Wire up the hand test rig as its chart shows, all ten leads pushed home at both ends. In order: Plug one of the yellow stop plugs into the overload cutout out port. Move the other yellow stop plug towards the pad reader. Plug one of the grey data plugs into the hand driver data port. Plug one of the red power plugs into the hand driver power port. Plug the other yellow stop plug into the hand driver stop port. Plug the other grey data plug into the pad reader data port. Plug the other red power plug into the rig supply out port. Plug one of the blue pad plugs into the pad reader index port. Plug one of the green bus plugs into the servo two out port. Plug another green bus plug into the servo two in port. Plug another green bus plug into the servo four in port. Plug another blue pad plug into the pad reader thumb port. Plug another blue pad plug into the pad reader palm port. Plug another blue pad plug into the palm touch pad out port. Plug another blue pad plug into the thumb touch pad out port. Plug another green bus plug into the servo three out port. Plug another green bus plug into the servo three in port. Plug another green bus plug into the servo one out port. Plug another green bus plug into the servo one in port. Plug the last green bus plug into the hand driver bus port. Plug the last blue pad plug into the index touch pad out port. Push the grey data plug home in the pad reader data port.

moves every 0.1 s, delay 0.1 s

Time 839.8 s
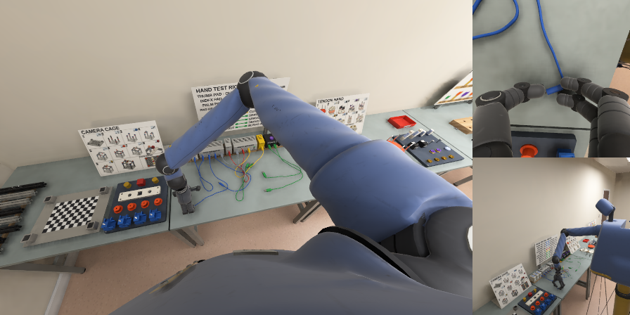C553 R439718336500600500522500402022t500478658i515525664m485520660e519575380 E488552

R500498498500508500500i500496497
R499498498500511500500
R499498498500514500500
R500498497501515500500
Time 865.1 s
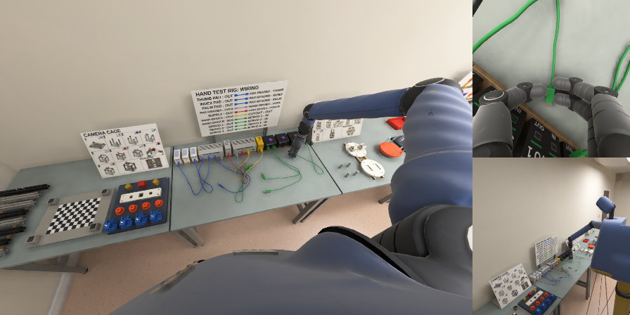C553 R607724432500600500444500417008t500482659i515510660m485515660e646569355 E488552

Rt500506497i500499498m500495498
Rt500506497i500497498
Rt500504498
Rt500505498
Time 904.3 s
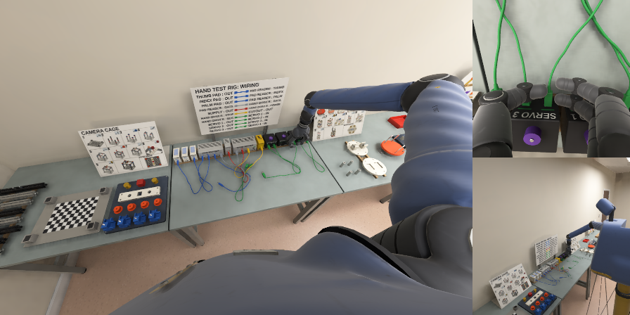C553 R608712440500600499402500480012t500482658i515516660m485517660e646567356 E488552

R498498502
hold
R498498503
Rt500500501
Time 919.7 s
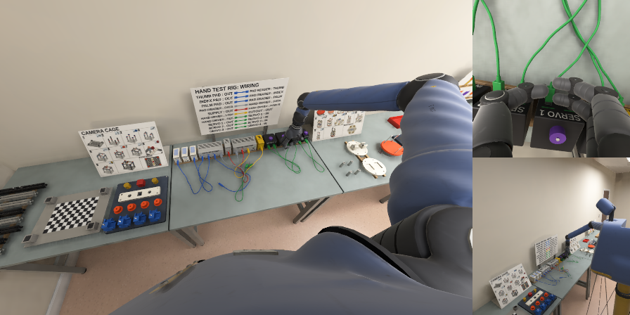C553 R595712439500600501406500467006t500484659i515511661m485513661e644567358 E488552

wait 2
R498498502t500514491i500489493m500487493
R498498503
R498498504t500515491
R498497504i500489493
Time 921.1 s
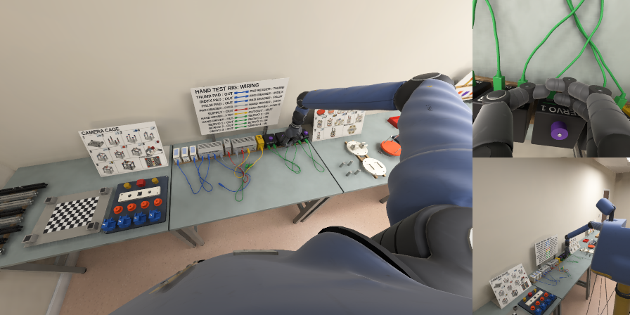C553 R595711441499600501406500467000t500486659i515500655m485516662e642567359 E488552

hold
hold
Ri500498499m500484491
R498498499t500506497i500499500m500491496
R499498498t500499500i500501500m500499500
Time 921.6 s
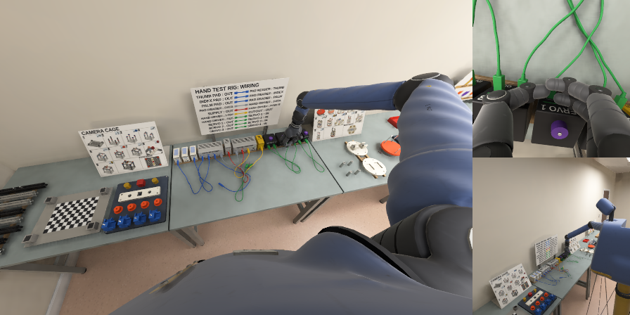C553 R595711441499600502406500467000t500487659i515500655m485515662e642567359 E488552

Rt500498500i500502500m500502500
R499498497t500497500i500503500m500503500
R501498493t500496500i500504500m500505500
R502498489500501500500i500511502m500503499
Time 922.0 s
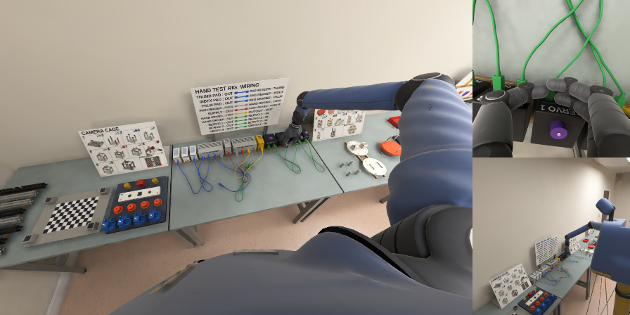C553 R595711440500600502406500467003t500484659i515502656m485517662e643567359 E488552

R502498487499507500500i500511503m500500498
R502498488498512499500i500510503m500498498
R498499492499509499500t500500499i500506502m500498499
R494499496i500503502
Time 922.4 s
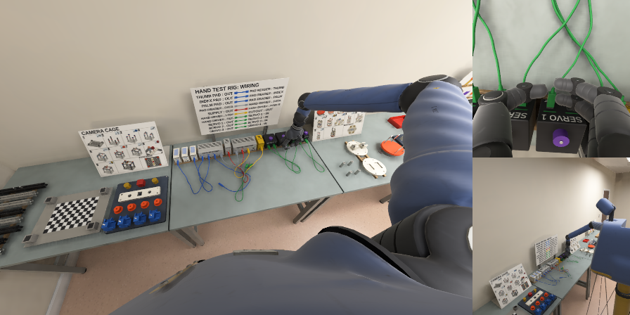C553 R596711436500600500403500477012t500482659i515514658m485518660e645568357 E488552

Rm500499500
Ri500501501
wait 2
R498498498
R496499498
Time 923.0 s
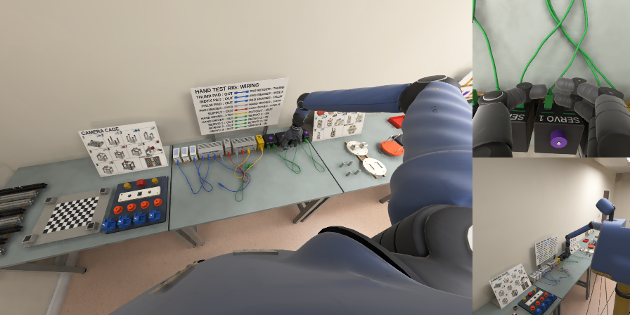C553 R595711435500600500402500479012t500482658i515516660m485517660e645568357 E488552

hold
hold
hold
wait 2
R499498499
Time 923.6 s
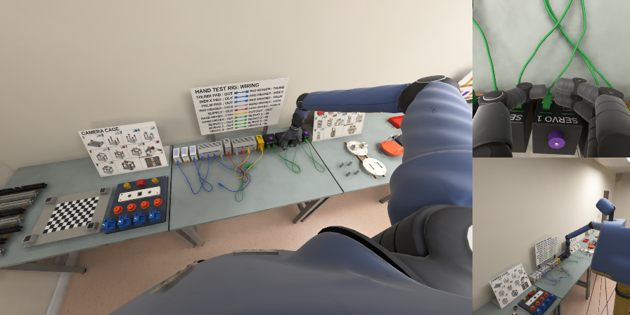C553 R594712435500600500402500478012t500482658i515516660m485517660e645568357 E488552

R499498500
R499498501
R499498501
R499498501
R499498501
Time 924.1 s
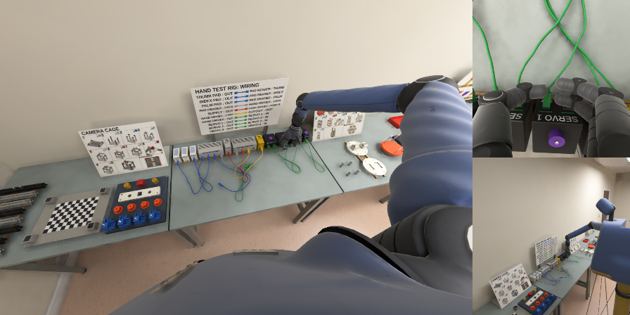C553 R594712436500600500402500478012t500482658i515516660m485517660e644568357 E488552

R499498501
R499498501
R499498501
R498497502
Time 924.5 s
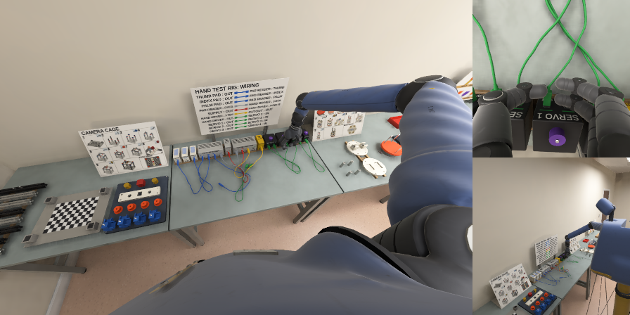C553 R594712436500600500402500479012t500482658i515516660m485517660e644568358 E488552

R498498503
R498498504t500500501
R497498504
hold
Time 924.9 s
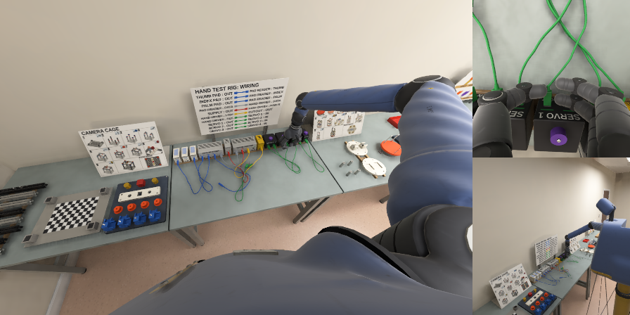C553 R594712437501600500402500479013t500481659i515516660m485517660e643569358 E488552

R497497504t500501500
R497497504
hold
R496498504t500501500
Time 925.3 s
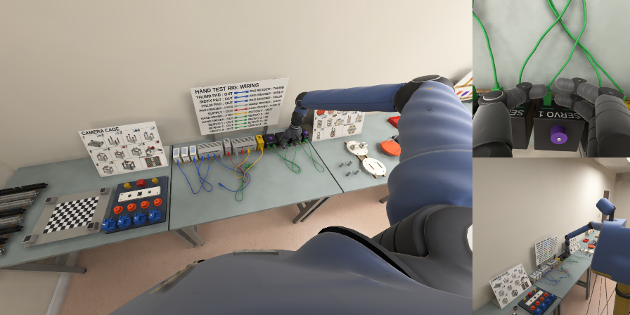C553 R594711438501600500402501479013t500482659i515516660m485517660e643569359 E488552

hold
hold
R497497502
R497496499
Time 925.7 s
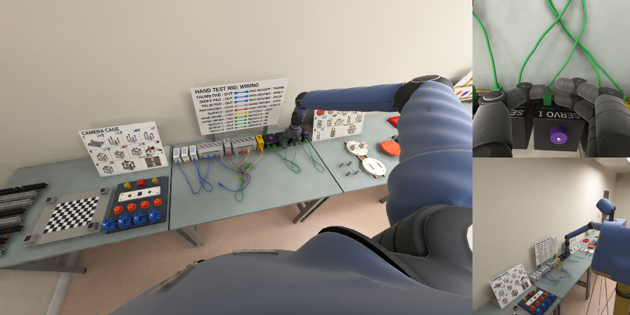C553 R594711438501600500402501479012t500482659i515516660m485517660e643569359 E488552

R498495497t500501499
R500494496e501497500
R501491495
R501487494
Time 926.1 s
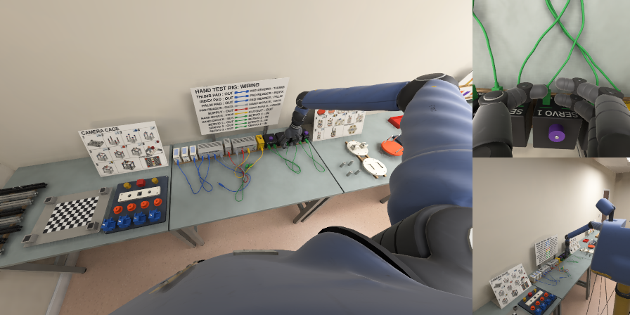C553 R594710436501600500402501479012t500482658i515516660m485517660e644567358 E488552

R500486494
R499489495t500499500
R499493498
hold
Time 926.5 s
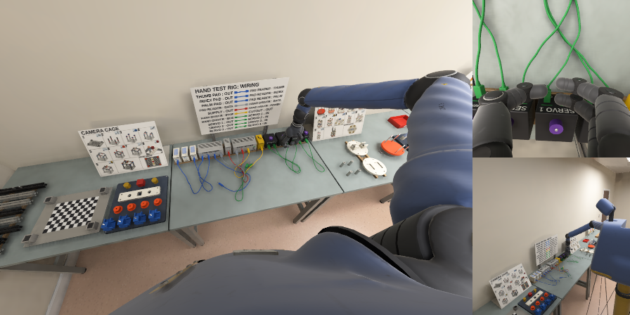C553 R594705435500600500402500479012t500482658i515516660m485517660e647564356 E488552

R499498499
hold
R499496497500501500500i500501500
R498488493500502500500
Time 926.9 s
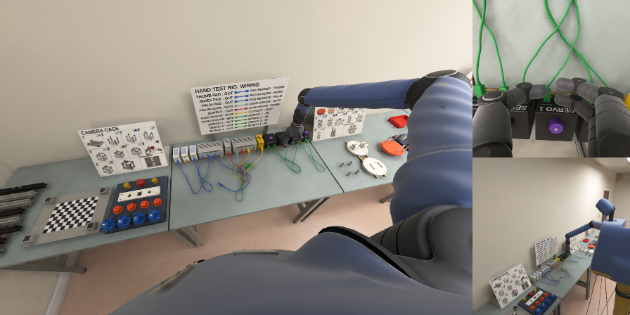C553 R594705435500600500402500479012t500482658i515516660m485517660e647564356 E488552

R494480489500503500500t500496500i500505500m500504500
R483482485500509500500m500505500
R472489481500514500500m500504500e498500502
R466493479500516500500t500494500i500506500m500506500
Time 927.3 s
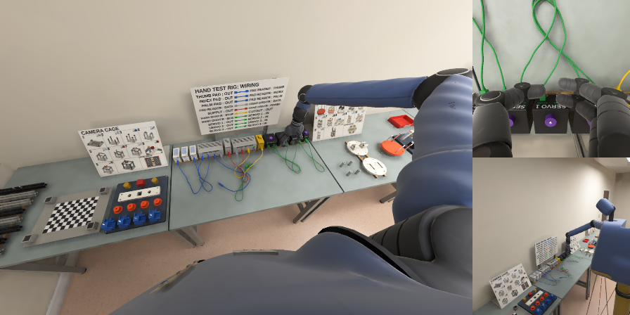C553 R589698430500600500401500489020t500478658i515521660m485520660e649562354 E488552

R465493479500517501500t500497500i500503500m500503500
R465494480500518501500t500492501i500508500m500508500
R465497480499518501500t500497500i500503500m500503500e489506508
R464499482499517500500t500491501i500508500m500508500
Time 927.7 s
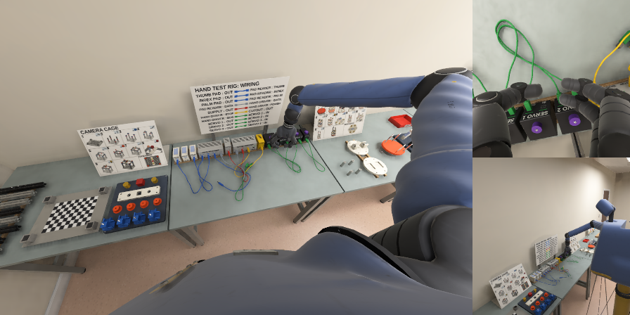C553 R574695421500600501401500516032t500472659i515527660m485527660e648562355 E488552

R465502484500517500500t500498500i500502500m500502500
R465506485500517501500t500493502i500508502m500508502
R466506487500517501500t500498500i500502500m500502500
R465505488500517500500t500494505i500508507m500508507e481510513
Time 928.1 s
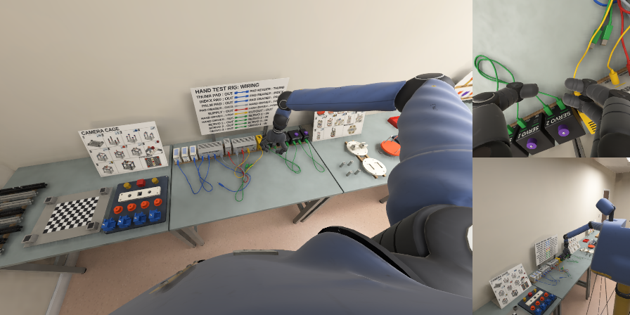C553 R557699414499600501410499544046t500465660i515534661m485533661e641569360 E488552

R467506489500516500500t500494506
R474513491500512500500t500494507i500506506m500506506
R484522494500508500500t500495505i500502503
R492528496500504501500t500496503
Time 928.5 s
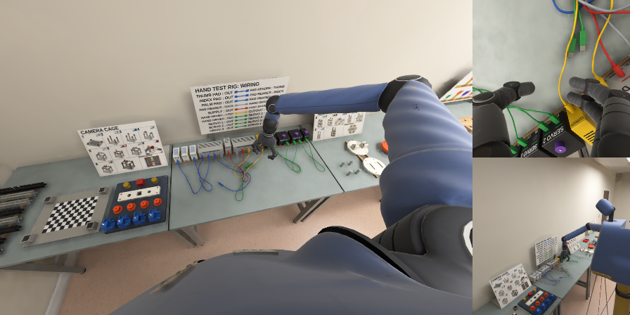C553 R547703411500600501420500560059t500459667i515540668m485540668e635571364 E488552

R498527497t500499501e493515501
R499520498t500501499
R499511500
R500504499
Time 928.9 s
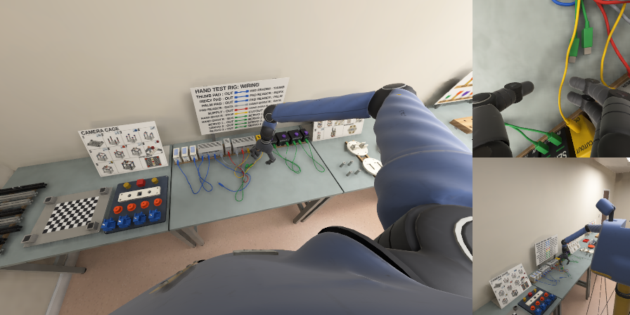C553 R546716410499600500421499561060t500458668i515540669m485541669e631579365 E488552

hold
hold
R499499499
hold
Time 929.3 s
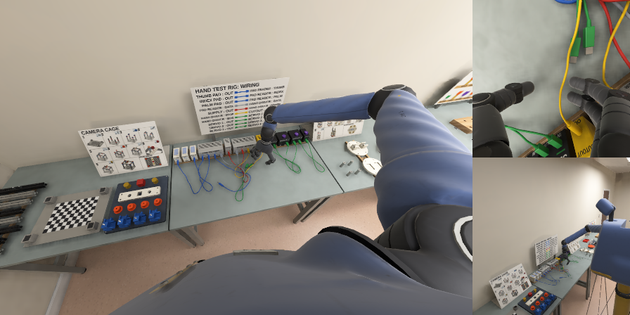C553 R546716410499600501421499561060t500458668i515540669m485541669e631579365 E488552

hold
hold
R499500499
R500501499500501499500
R500503498
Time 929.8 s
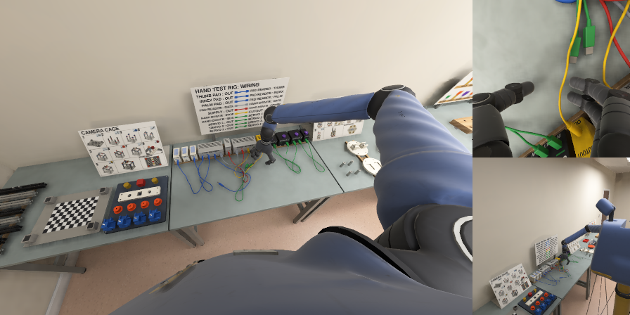C553 R546716410499600501421499561060t500458668i515540669m485541669e631579365 E488552

R501504498499500499500
R501502496
R501499495500499500500
R502499494
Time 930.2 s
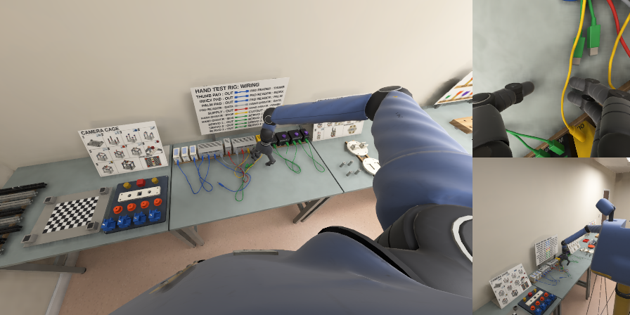C553 R546718409500600499421501562060t500458668i515540669m485541669e630580365 E488552

R502499494500499500500
R501499494
R501498494500499500500
R501498494
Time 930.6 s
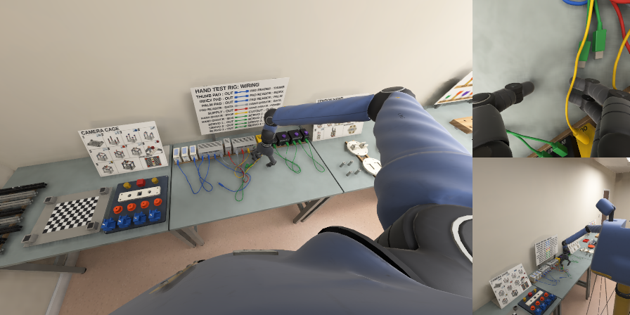C553 R548718407500600500420500560060t500458668i515540669m485541669e632580364 E488552

R501498494500499500500
R501499493
R502499493500499500500
R502499493500498500500
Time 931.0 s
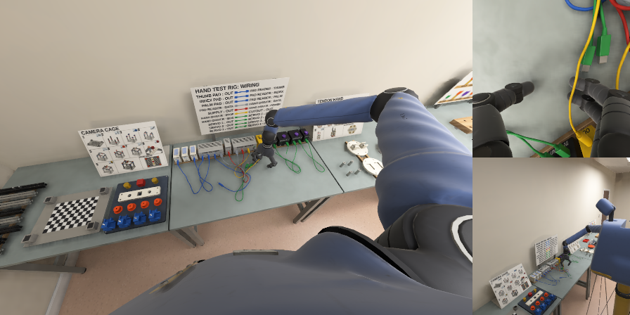C553 R548718405500600500419500559060t500458668i515540669m485541669e634580363 E488552

R502498494
R502498494
R502499494500499500500
R501499494
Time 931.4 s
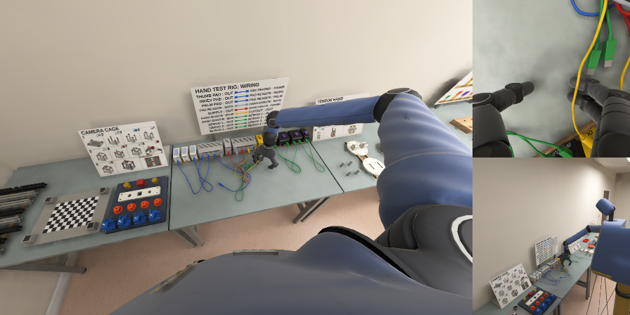C553 R550718403500600500418500558060t500458668i515540669m485541669e635580362 E488552

R501499494500499500500e501498499
R501499493
R501499494501499499500
R502499494500498499500
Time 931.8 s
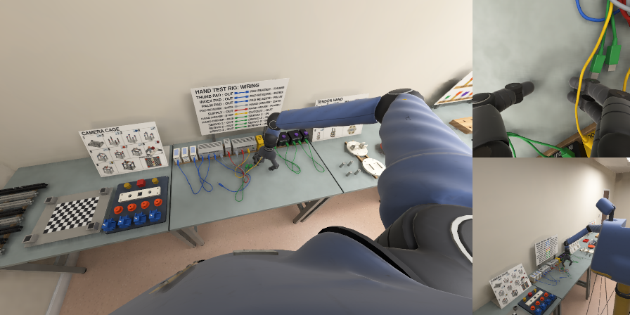C553 R550719400500600500418500557060t500458668i515541669m485541669e636580362 E488552

R502498494
R502499494500499500500
R502499494
R502498493500499500500
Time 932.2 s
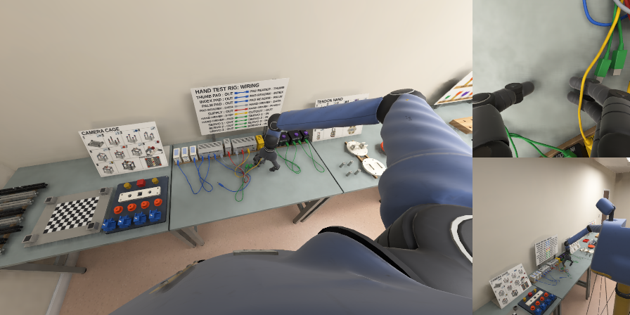C553 R552719398501600500416501555060t500458668i515541669m485541669e637580361 E488552

R501498493
R501499494500499500500
R502499494
R502499493500499500500
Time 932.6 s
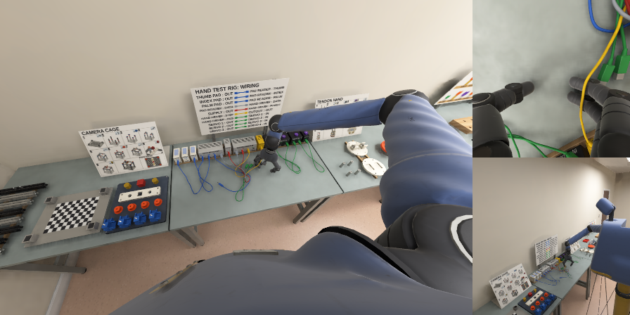C553 R552719396501600500416501554060t500458668i515541669m485541669e638580360 E488552

R501498493500498500500
R501498494m500499501
R502498494
R502498493500499500500
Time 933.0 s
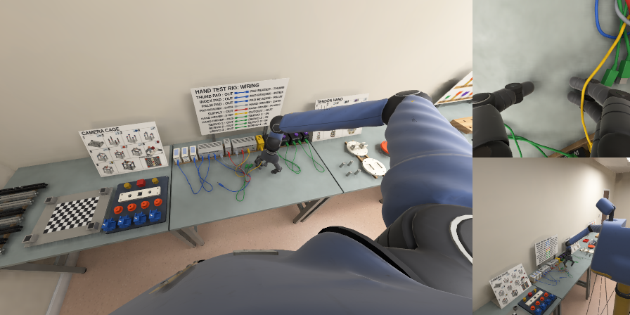C553 R553719394501600499415501552060t500458668i515541669m485541669e640580359 E488552

R502498493
R501499494501499500500
R501499494
R501498495500499500500
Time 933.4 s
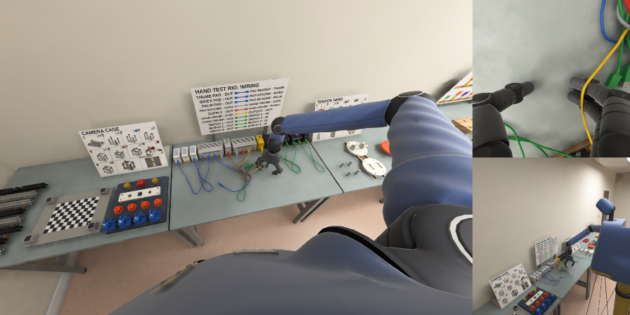C553 R554719392500600500414500552060t500458668i515541669m485541670e642580357 E488552

R500498496m500499499
R499498498500499500500
hold
hold
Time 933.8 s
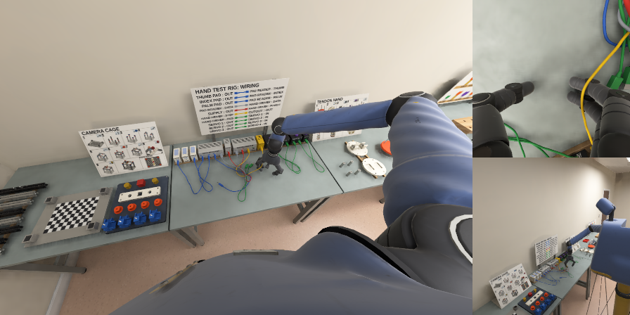C553 R555719391500600500414501551060t500458668i515541669m485541669e642580357 E488552

Rm500499500
R499498498t500494508i500504508m500503508
R499496499i500505509m500504509
R498495499t500494507i500506508m500504508
R498498499t500489503i500517505m500515505
R497498500t500495501i500513504m500512504
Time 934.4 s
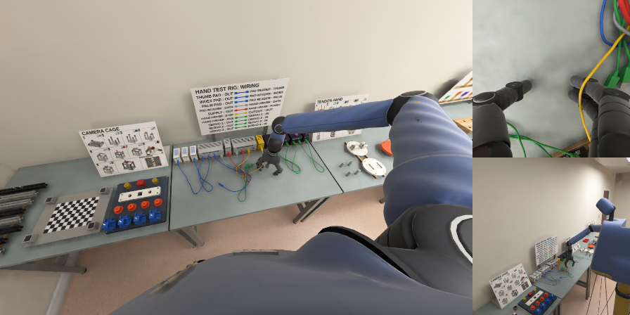C553 R554718391500600500414500551070t500452676i515544677m485544677e643580357 E488552

R497498500t500490500i500521501m500520502
R497497501t500492500i500517499m500517500
R497496501i500510498m500514498
R497493500i500497498m500501498e497495503
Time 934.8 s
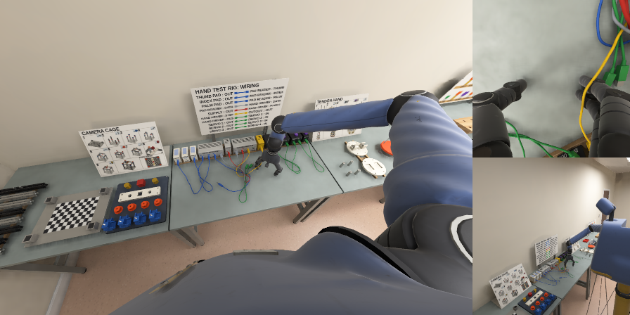C553 R553717391500600500414500551101t500441677i515565680m485564681e642579357 E488552

R498491499i500493499m500494498
R498492500i500494499m500493499
hold
hold
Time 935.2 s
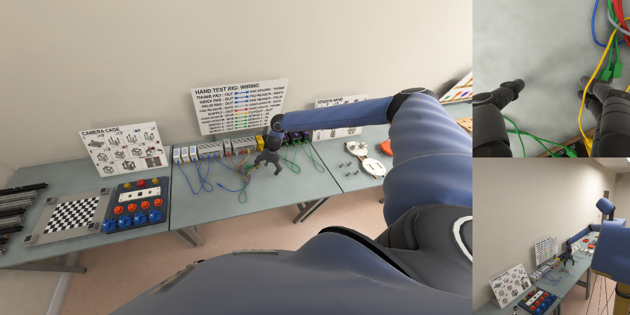C553 R553715392500600500414500550102t500438677i515562678m485562678e642578358 E488552

Rm500499500
R499498499
hold
R497498500
R495498501500501500500
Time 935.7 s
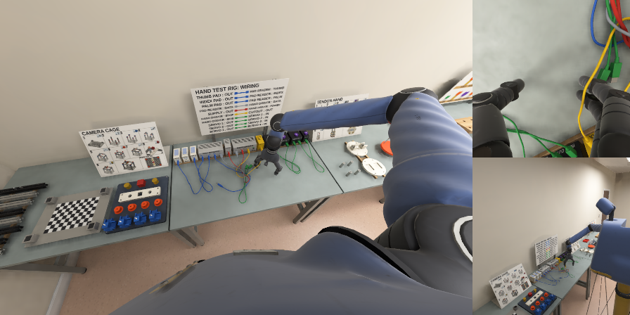C553 R553714392500600500414500550101t500438677i515561678m485561678e641578358 E488552

R493498502500502500500
R490498503501503500500
R487498504501503500500
R486498504500502500500
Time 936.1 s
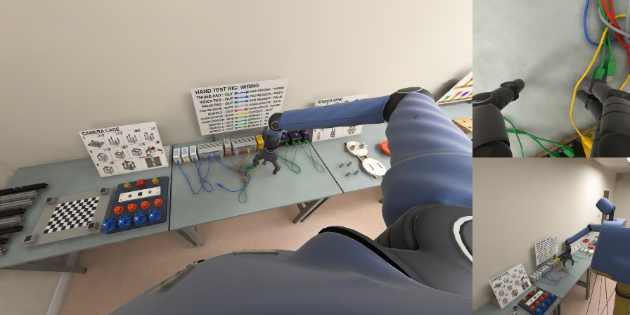C553 R550714393500600500415500553101t500438677i515561678m485561678e639578360 E488552

R487499504
R488499504
R489499504
R492499503
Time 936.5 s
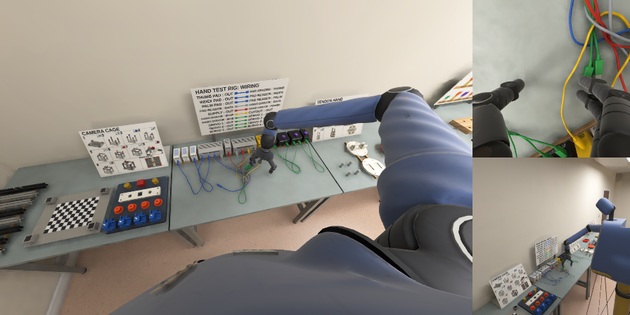C553 R544714395500600500416500554101t500438677i515561678m485561678e635579363 E488552

R495499501
hold
hold
R499498499
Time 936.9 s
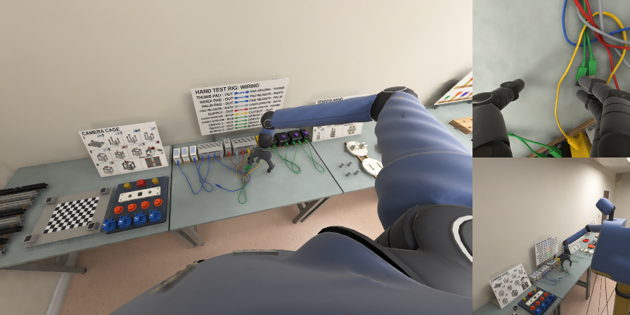C553 R542715397500600500416500554101t500438677i515561678m485561678e633580364 E488552

hold
hold
hold
hold
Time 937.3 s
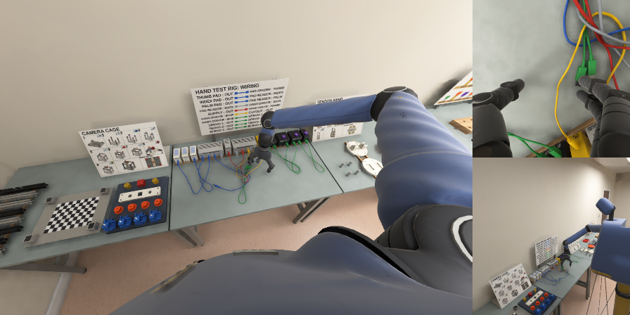C553 R542715397500600500416500554101t500438677i515561678m485561678e633580364 E488552

R499499499
R498500499
R497500499
R498500499
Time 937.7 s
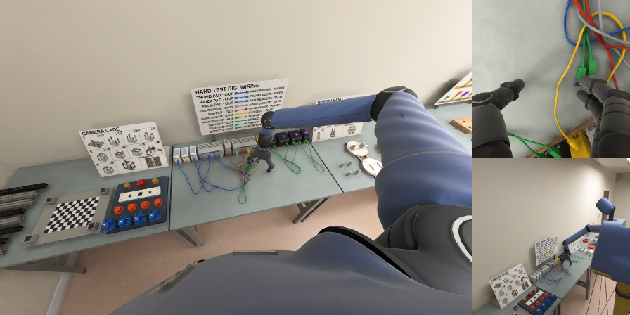C553 R542715397500600500416500554101t500438677i515561678m485561678e632580364 E488552

hold
R499498499
R499498499
hold
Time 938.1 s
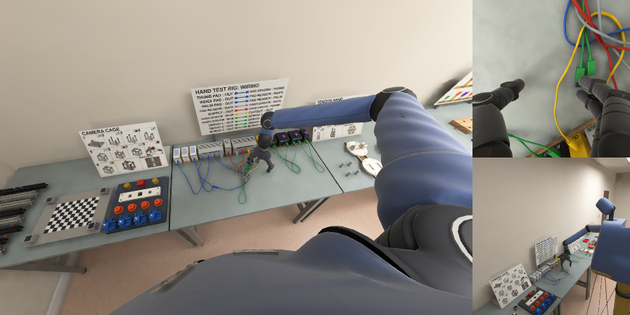C553 R541715397500600500416500554101t500438677i515561678m485561678e632580364 E488552

hold
hold
hold
hold
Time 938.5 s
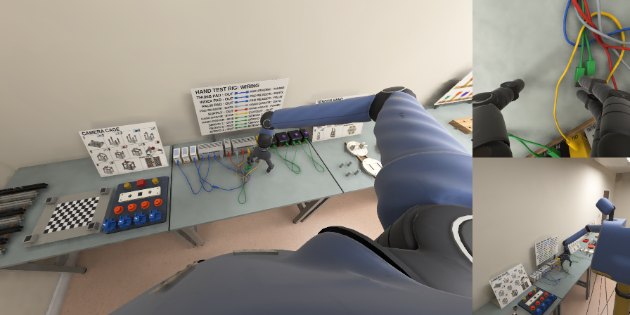C553 R541715397500600500416500554101t500438677i515561678m485561678e632580364 E488552

hold
R498499499
hold
R498500499
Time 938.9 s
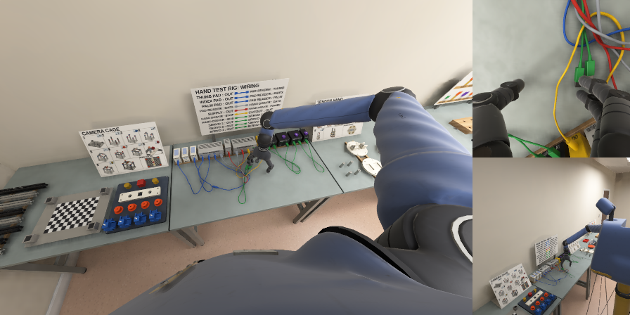C553 R541715397500600500416500554101t500438677i515561678m485561678e632580364 E488552

R499501499
R500501499
R499499499500500500500
R500498499i500498501
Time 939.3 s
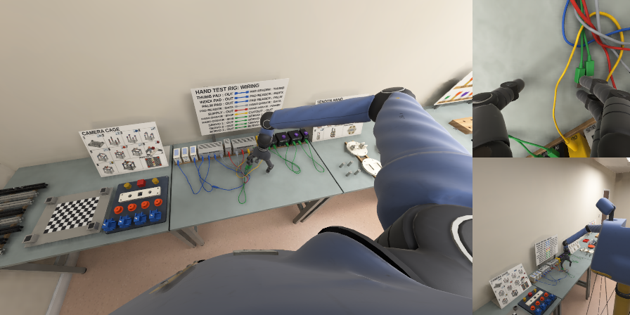C553 R541715397499600500416499554101t500438677i515562678m485561678e632581364 E488552

Ri500498501
Ri500499500
hold
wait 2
R499499499
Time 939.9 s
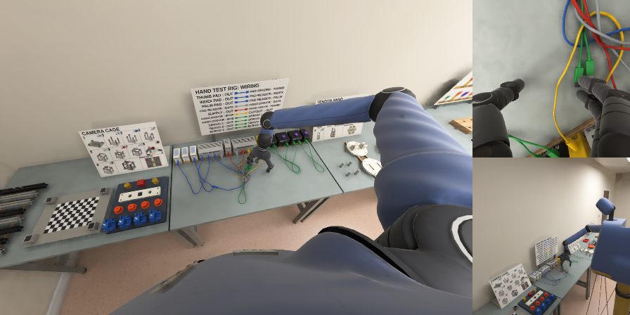C553 R541715397500600500416500554101t500438677i515560678m485561678e632581364 E488552

R499500499
hold
R500500499
R501500499i500501500
R502500499
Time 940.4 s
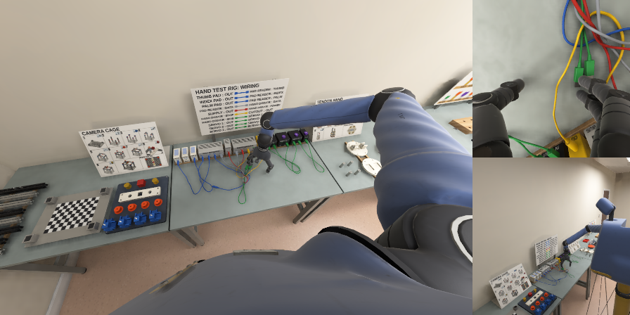C553 R541716397500600500416500554101t500438677i515560678m485561678e632581364 E488552

R504500499
R504500499
R504500500500501499500
R505500500i500498501
